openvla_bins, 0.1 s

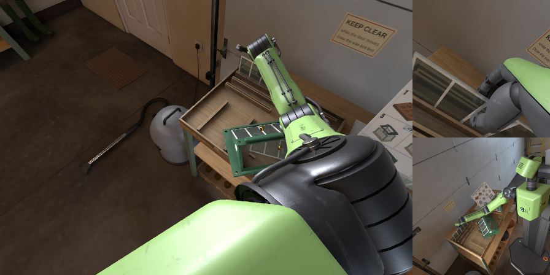R 246 -283 818, 6 43 90, 65 -70 29, 17, tips 15 31 125, 23 63 125, 6 62 125, -10 40 66. Base. Camera 676, 0 -49 -87

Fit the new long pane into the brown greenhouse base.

128 128 128 128 128 128 19 128 128 128 128 128 128 128 128 128 128 128 128 128 128 128
